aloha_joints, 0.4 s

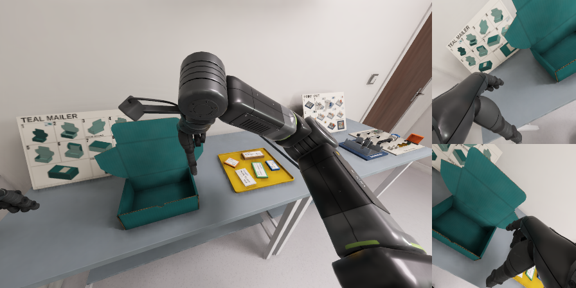R joints 101 27 -61 115 71 -113 76, 431 -73 264, 0 0 -100, 100 0 0, 71, tips 15 -12 123, 15 105 124, 6 43 75, -10 40 69, -22 38 61. L joints 56 60 -15 132 69 -111 47, 389 296 195, 0 0 -100, -100 0 0, 96, tips 15 12 123, 21 -106 124, 4 -106 125, -13 -107 122, -28 -104 102. Torso joints 255. Base. Head -20 29. Camera 115 -29 505, 79 -30 -54, -34 -94 3
[0.985, 1.049, -0.261, 2.310, 1.212, -1.931, 0.813, 1.00, 0.015, 0.012, 0.123, 0.021, -0.106, 0.124, 0.004, -0.106, 0.125, -0.013, -0.107, 0.122, -0.028, -0.104, 0.102, 1.771, 0.477, -1.059, 2.003, 1.235, -1.971, 1.334, 0.74, 0.015, -0.012, 0.123, 0.015, 0.105, 0.124, 0.006, 0.043, 0.075, -0.010, 0.040, 0.069, -0.022, 0.038, 0.061, 0.255, 0.000, 0.000, 0.000, -0.348, 0.502]

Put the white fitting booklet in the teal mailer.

[0.987, 1.048, -0.261, 2.310, 1.213, -1.933, 0.814, 1.00, 0.015, 0.012, 0.123, 0.021, -0.106, 0.124, 0.004, -0.106, 0.125, -0.013, -0.107, 0.122, -0.028, -0.104, 0.102, 1.676, 0.764, -1.098, 2.068, 1.291, -1.624, 0.922, 0.51, 0.015, 0.004, 0.124, 0.015, 0.092, 0.125, 0.006, 0.043, 0.074, -0.010, 0.040, 0.066, -0.021, 0.039, 0.060, 0.255, 0.000, 0.000, 0.000, -0.347, 0.502]
